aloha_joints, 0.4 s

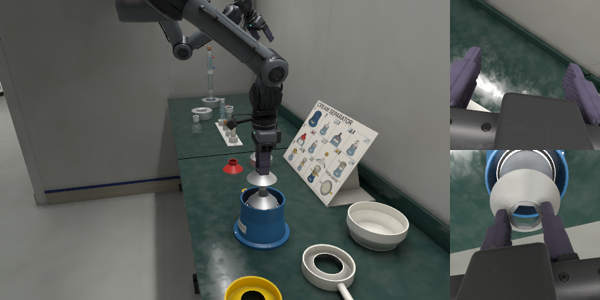R joints -2 79 -36 97 -54 -15 101, 287 -525 226, 0 0 -100, -10 -100 0, 36. L joints 16 22 -13 116 24 -94 14, 574 334 501, 61 25 -75, 40 -92 2, 94. Torso joints 767. Base. Camera 18 -1290 642, 19 89 -41, 98 -21 -2
[0.287, 0.391, -0.219, 2.028, 0.423, -1.637, 0.253, 1.00, -0.029, 1.385, -0.620, 1.685, -0.946, -0.254, 1.758, 0.39, 0.767, 0.000, 0.000, 0.000]

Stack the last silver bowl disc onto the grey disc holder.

[0.288, 0.391, -0.219, 2.027, 0.423, -1.637, 0.253, 1.00, -0.002, 1.284, -0.643, 1.558, -0.925, -0.282, 1.658, 0.37, 0.767, 0.000, 0.000, 0.000]
